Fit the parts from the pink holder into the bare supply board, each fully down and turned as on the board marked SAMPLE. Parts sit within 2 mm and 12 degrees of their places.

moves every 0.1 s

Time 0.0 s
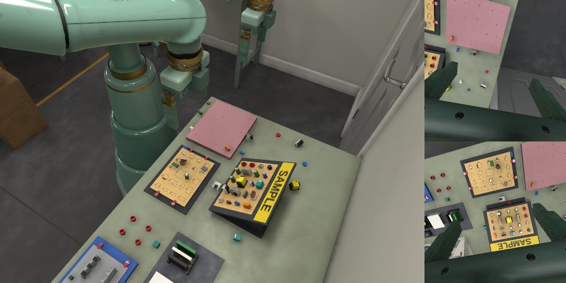C551 R490617368500600500552500586110e430540334 L533621432500600501551499586110e483578483

hold
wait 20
R484499509500500500480
R469499517500500500466
R468500517
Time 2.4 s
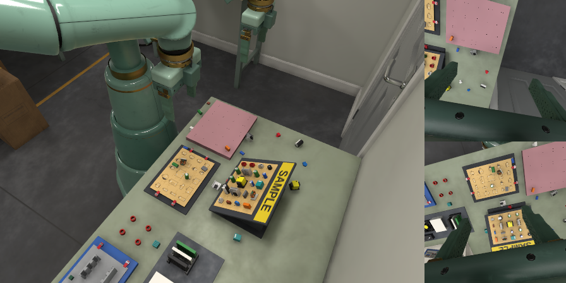C551 R484617372500600500552500586076e426541333 L533621432500600501551499586110e483578483

R473500514500500500494
R480500510
R487500507
R494500504
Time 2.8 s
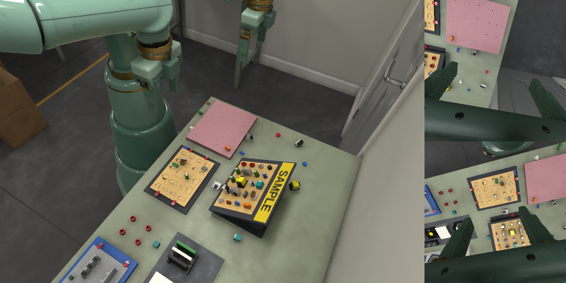C551 R475617377500600500552500586070e421541331 L533621432500600501551499586110e483578483

hold
hold
hold
R499501500
R499505500e501503499 L500504500e500505500
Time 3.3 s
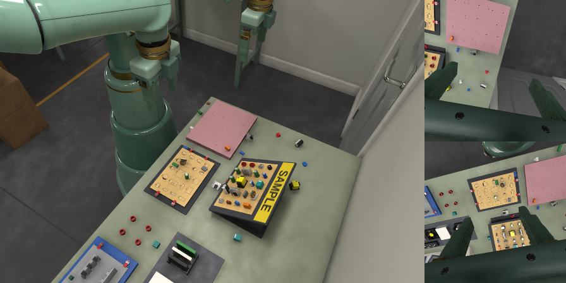C551 R474617377500600500552500586070e421541332 L533621432500600501551499586110e483578483

R499510500e503506498 L499510501e500511500
R500515500e505510498 L499515501e499516500
R500519500e505513498 L500520500e500519500
R500524500e505517499 L500524500e501521501
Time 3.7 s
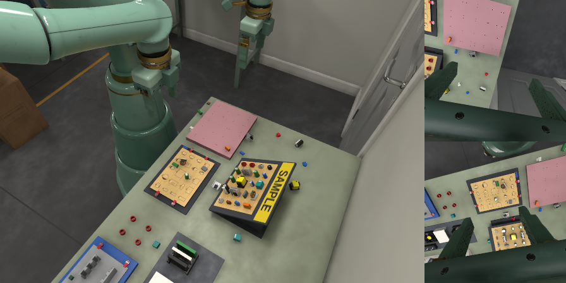C551 R474624377500600500552500586070e423545331 L533628432500600501551499586110e483584483

R500524500e504518499 L500524500e501521502
R500523501e503518499 L500523500e501521502
R500521500e503518499 L500521500e500521501
R500520500e502518499 L500520501e500521500
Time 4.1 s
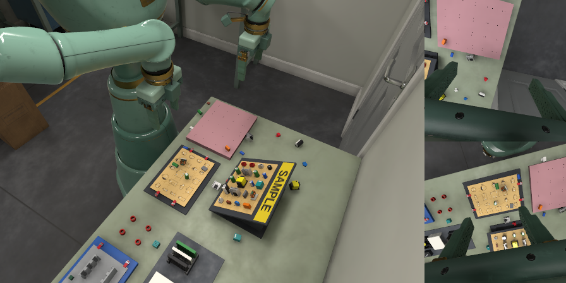C551 R474634377500600500552500586070e424553330 L533638432500600501551499586110e483594484

R500518500e502517499 L500519500e499521499
R500519500e502518499 L500520500e500521499
R499521500e502519499 L500521500e500521500
R499520500e503518499 L500519500e500521500
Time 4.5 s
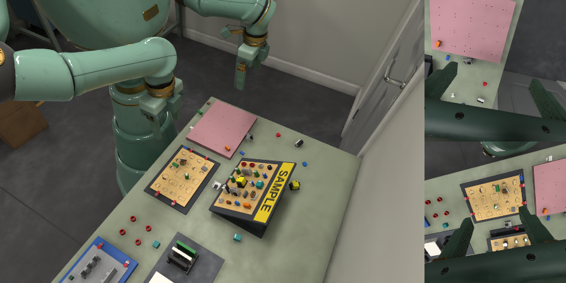C551 R474643377500600500552500586070e425561330 L533648432500600501551499586110e483603484

R500519501e503518499 L499519501e500521500
R500520501e503519499 L499521500e500521500
R500521500e503519499 L500521500e500521500
R500520500e503518498 L500520500e500521499
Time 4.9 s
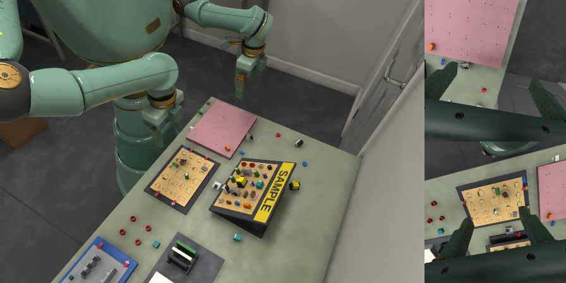C551 R474652377500600500552500586070e426570329 L533657432500600501551499586110e483612484

R500520500e503518498 L500520500e500521500
R500519500e503518498 L500519501e500521499
R499520500e503519498 L500520501e500521499
R499521500e503519498 L499521500e500521500
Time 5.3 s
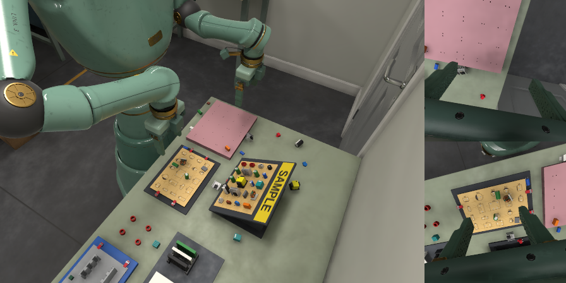C551 R474661377500600500552500586070e428578329 L533666432500600501551499586110e483622483

R500520500e504518498 L499520500e500521500
R500517500e504516497 L500517500e499521498
R500512500e504514496 L500512500e498520495
R500506500e503507497 L500506500e498512497
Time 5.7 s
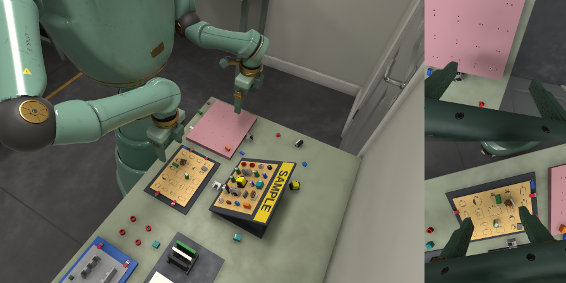C551 R474669377500600500552500586070e429585327 L533673432500600501551499586110e483631483

Re503501499
hold
hold
hold
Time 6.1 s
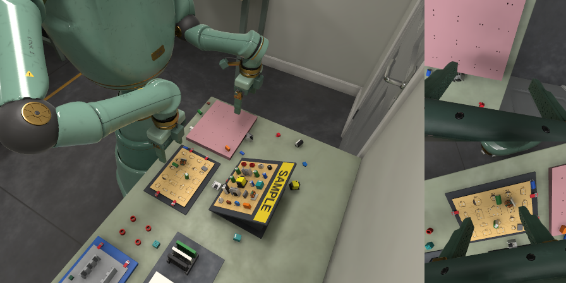C551 R474669377500600500552500586070e430585327 L533673432500600501551499586110e482632482

R503505497500507500493
R507508494500514500487
R508510493500516500500
R509510493500516500493
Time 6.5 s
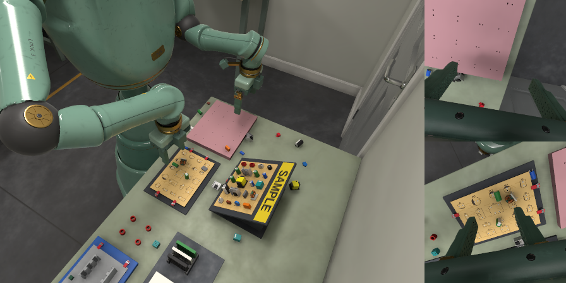C551 R477672375500600500565500576057e430587328 L533673432500600501551499586110e483632482

R508509493500516500500
R508508493500515499493
R508509493500515499500
R509510493500516500494
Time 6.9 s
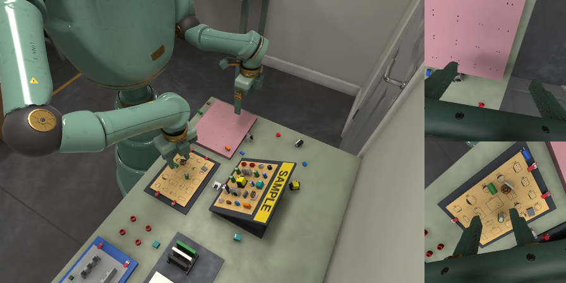C551 R481676371500600500581500558043e429590329 L533673432500600501551499586110e482632482

R508510493500516500500
R508509493500515500495
R506508494500514500500
R505506495499512499500
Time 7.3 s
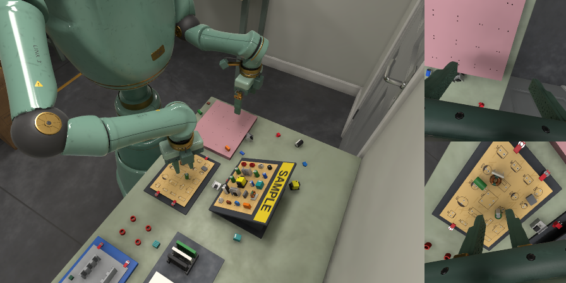C551 R484680368500600501593500538032e430594331 L533673432500600501551499586110e482632482

R504505497499508499500
R503503498500505500500
R501501499500503500500
R500500499500501500503
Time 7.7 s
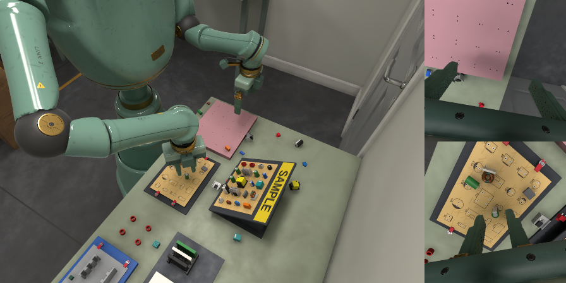C551 R485682367500600500596500529032e430595332 L533674432500600501551499586110e482632482

hold
R500500500500500500497
hold
hold
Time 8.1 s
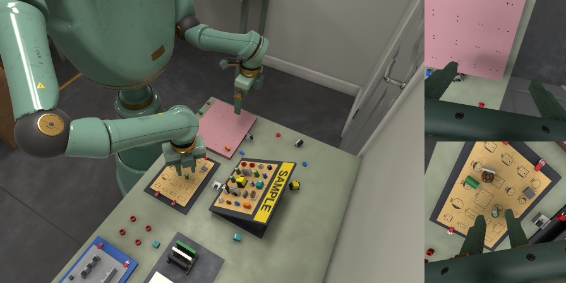C551 R485682367500600500596500529031e430595332 L533674432500600501551499586110e482632482

R499506500500500500496
R499511499500500500493
R499512500
R500511500
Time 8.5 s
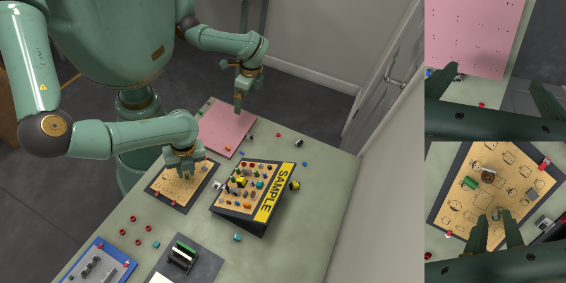C551 R485686366500600500596500529024e430597333 L533674432500600501551499586110e482632482

R500508500
R500504500500501500500
R500502500
R500501500500500500503
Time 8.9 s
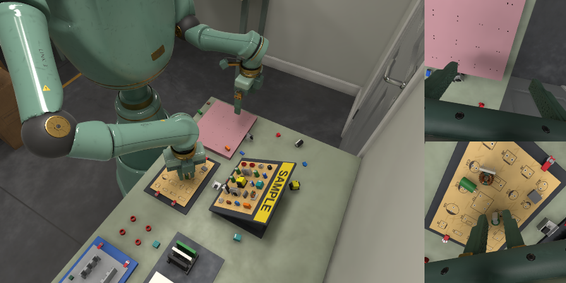C551 R485688366500600500596500528024e430598334 L533674432500600501551499586110e482632482

hold
R499499500500500499496
hold
hold
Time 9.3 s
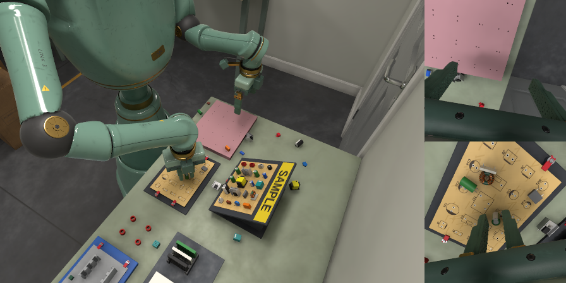C551 R485688366501600500596499528023e430598334 L533674432500600501551499586110e483632482

hold
R500500500500500501495
hold
R500500500500500500495
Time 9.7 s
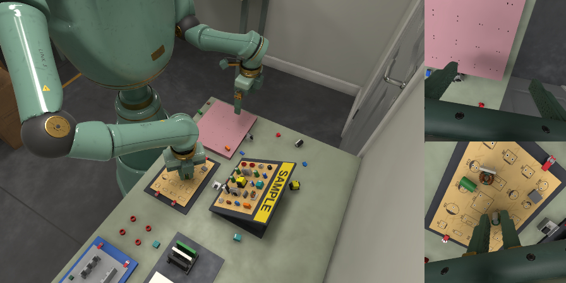C551 R485689366500600500596500528018e430598334 L533674432500600501551499586110e483632482

hold
R499500500500500500496
hold
hold
hold
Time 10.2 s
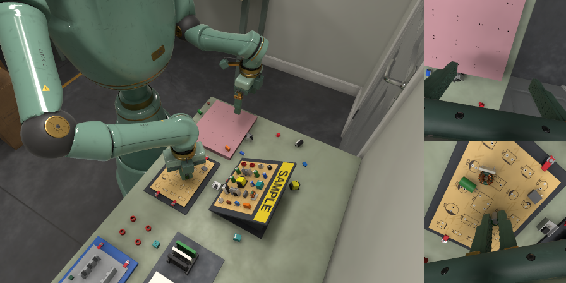C551 R485689366500600501596500528012e430598334 L533674432500600501551499586110e483632482

R499496500499500500497
R500492501499499500497
R502492503500493500497
R503495506500487500504
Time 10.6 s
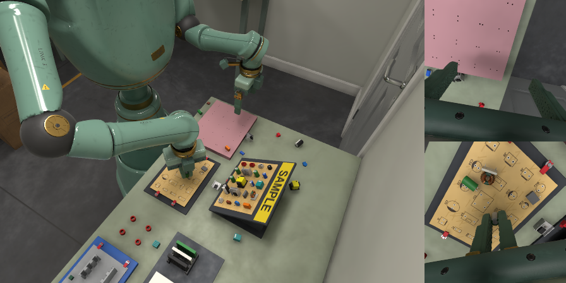C551 R486687367500600500594500535011e431597333 L533673432500600501551499586110e483632482

R504500507500485500500
R505500506500484500500
R505500506500484500500
R504500507500484500500
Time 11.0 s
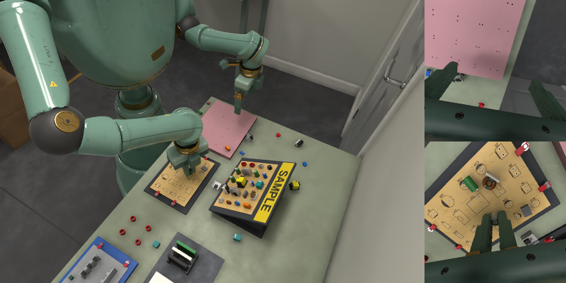C551 R488687370500600500582500557011e435596334 L533674432500600501551499586110e483632482

R504500508500484500500
R505499507500484500500
R505499506500484500500
R504499506500484500500
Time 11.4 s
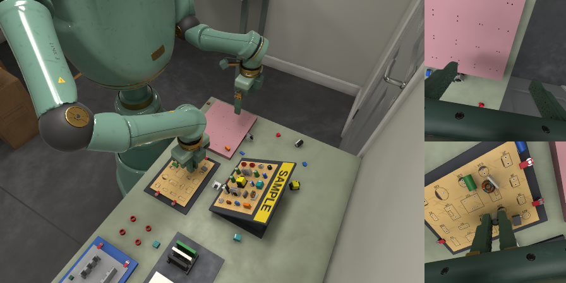C551 R490687373500600500566500575011e439595335 L533674432500600501551499586110e483632482

R503500506500486500500
R503500505500489500500
R502500504500492500500
R502500503500494500500
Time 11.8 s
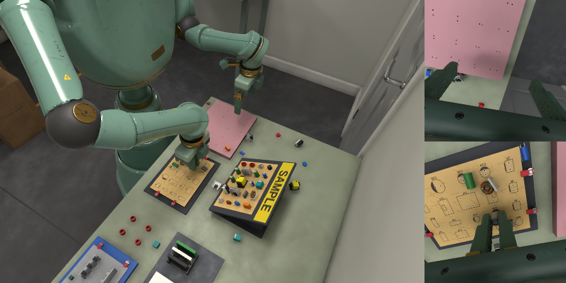C551 R491687375500600500553500585011e442594336 L533674432500600501551499586110e483632482

hold
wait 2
R500500500
R500501500
R500502500501501500500
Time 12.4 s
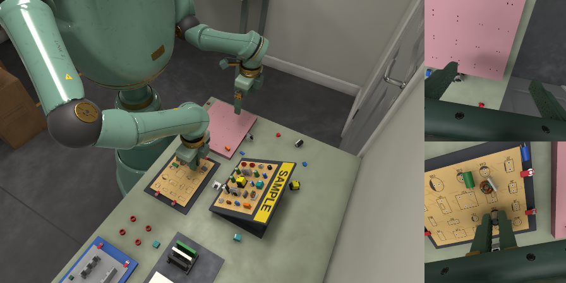C551 R491687375500600500552500585011e442594337 L533674432500600501551499586110e483632482

R499502499
R499502499
R500502500
R500502501
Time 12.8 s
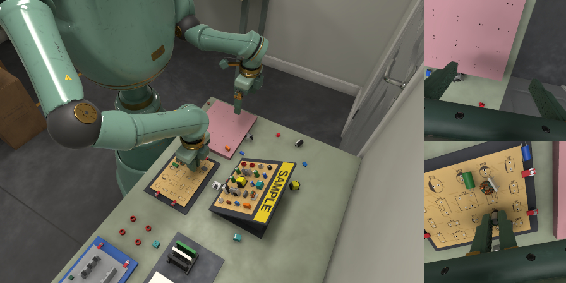C551 R491688375500600501553499585011e442595337 L533673432500600501551499586110e483632482

hold
R500501500
R500501500
hold
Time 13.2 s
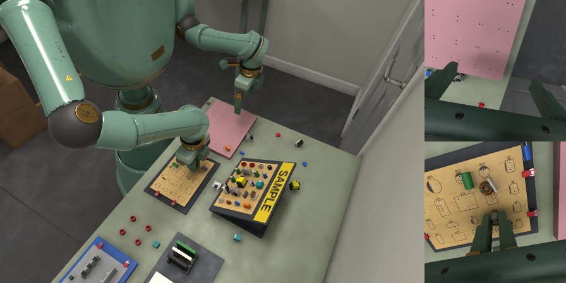C551 R491689375500600501553499585011e442595337 L533674432500600501551499586110e483632482

hold
R500500500
R500501500
hold
R500502501
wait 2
R499502501 L500500500
